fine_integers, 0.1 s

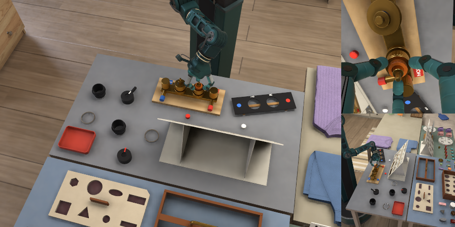R 199 264 94, 0 0 -100, -99 12 0, 39, tips 0 -27 152, 24 14 152, -24 14 152. Base. Camera 807 928 1321, -30 -43 -85, -79 61 -3
19913,26376,9398,-20828,23491,35,3882,0,-2718,15203,2408,1390,15202,-2437,1407,15204,0,0,0

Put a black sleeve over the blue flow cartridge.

19932,26479,10691,-20726,23582,34,3893,0,-2706,15184,2448,1340,15206,-2443,1368,15209,-4,-2,-3
